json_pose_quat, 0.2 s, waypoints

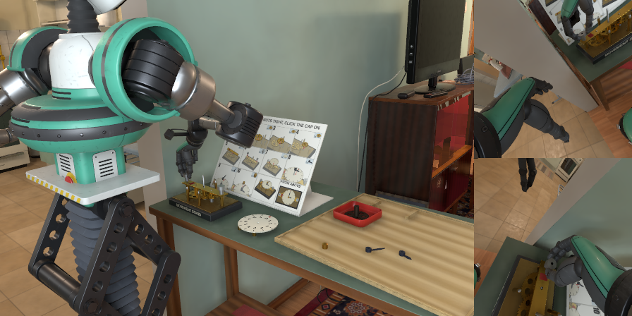R 412 198 921, 0 -1 -100, 26 97 -1, 17, tips 15 32 124, 23 65 125, 6 63 125, -9 40 64, -21 39 58. L 229 381 941, 0 1 -100, -100 0 0, 96, tips 15 12 123, 21 -106 124, 4 -106 125, -13 -107 122, -28 -104 102. Base. Camera -470 -890 1390, 69 66 -29, 68 -73 -5
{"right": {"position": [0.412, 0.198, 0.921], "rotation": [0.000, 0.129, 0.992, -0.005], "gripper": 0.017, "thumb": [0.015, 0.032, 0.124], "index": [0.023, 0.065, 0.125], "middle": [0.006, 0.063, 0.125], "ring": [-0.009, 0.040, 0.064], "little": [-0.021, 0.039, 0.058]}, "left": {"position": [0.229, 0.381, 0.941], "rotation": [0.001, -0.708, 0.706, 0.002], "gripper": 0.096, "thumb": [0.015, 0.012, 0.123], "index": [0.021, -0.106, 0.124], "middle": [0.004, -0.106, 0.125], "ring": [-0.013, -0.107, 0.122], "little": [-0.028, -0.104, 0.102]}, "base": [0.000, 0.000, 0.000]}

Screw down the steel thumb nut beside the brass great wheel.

{"right": {"position": [0.412, 0.199, 0.921], "rotation": [0.004, 0.310, 0.951, -0.007], "gripper": 0.002, "thumb": [0.017, 0.046, 0.119], "index": [0.023, 0.059, 0.123], "middle": [0.006, 0.054, 0.122], "ring": [-0.009, 0.040, 0.061], "little": [-0.020, 0.039, 0.055]}}
